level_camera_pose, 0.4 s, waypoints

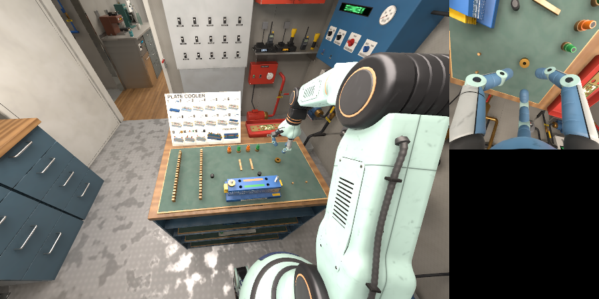R 281 535 493, 0 100 -1, 3 1 100, 43, tips 0 -30 146, 26 15 146, -25 15 146. Base. Head -5 49. Camera 680, 0 75 66, 100 0 0
R570634373500600499503501600043t500500500i500500500m500500500 B500500500 E500500

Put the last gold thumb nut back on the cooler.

R573656375501600500491500600043i500499500
